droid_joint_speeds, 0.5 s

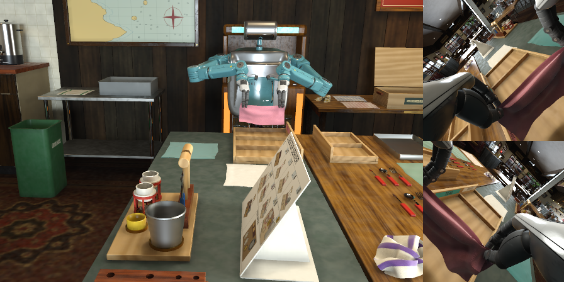R joints 86 33 -78 112 43 -87 73, 534 -96 180, 10 0 -99, 99 5 10, 0, tips 15 39 123, 21 54 125, 4 53 125. L joints 70 27 -58 112 34 -97 59, 535 96 181, 10 0 -100, -99 6 -10, 0, tips 17 -40 122, 21 -55 124, 5 -55 124. Torso joints 324. Base. Camera 2645 -171 601, -96 -5 -28, -5 100 1

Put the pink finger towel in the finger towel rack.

[-0.08, 0.06, -0.03, 0.16, -0.05, -0.04, 0.09, 1.00, 0.000, 0.000, 0.000, 0.000, 0.000, 0.000, 0.000, 0.000, 0.000, -0.10, 0.04, -0.03, 0.15, -0.04, -0.05, 0.08, 1.00, 0.000, 0.000, 0.000, 0.000, 0.000, 0.000, 0.000, 0.000, 0.000, 0.000, 0.000, 0.000, 0.000]
